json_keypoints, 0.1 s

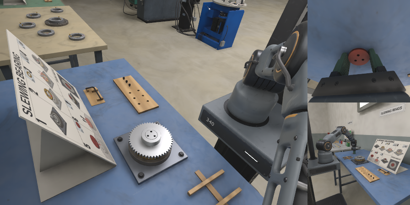R 541 297 14, 0 0 -100, -41 -91 0, 53. Base. Camera 652 214 482, -47 -61 -63, -83 55 8
{"arm": {"points": [540.5, 297.5, 133.7, 555.7, 330.5, 13.6, 525.5, 264.2, 13.7]}, "base": [0.0, 0.0, 0.000]}

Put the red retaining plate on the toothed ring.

{"arm": {"points": [540.8, 296.3, 142.5, 554.1, 324.8, 22.5, 528.0, 267.5, 22.5]}, "base": [-0.1, 0.0, 0.000]}
